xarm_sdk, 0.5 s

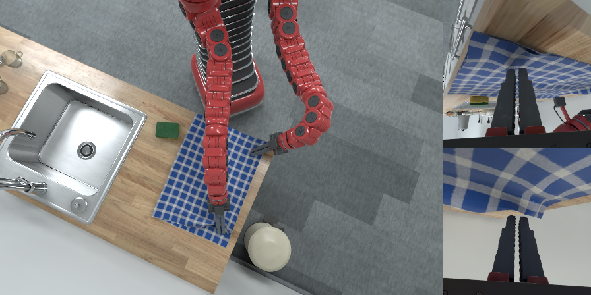R 916 -383 36, 82 -22 -53, 26 96 0, 5. L 676 -151 28, -10 -71 -69, 99 -13 0, 4. Camera 803 -337 1138, -17 6 -98, 35 94 0
right.set_servo_cartesian([916.0, -383.4, 36.4, -179.7, 58.0, 165.0])
right.set_gripper_position(48)
left.set_servo_cartesian([675.8, -151.0, 27.8, -179.9, 46.1, 82.3])
left.set_gripper_position(41)

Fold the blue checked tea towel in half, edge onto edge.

right.set_servo_cartesian([912.0, -381.5, 16.2, -179.7, 57.9, 165.0])
right.set_gripper_position(77)
left.set_servo_cartesian([675.8, -151.5, 17.2, -180.0, 46.1, 82.3])
left.set_gripper_position(74)
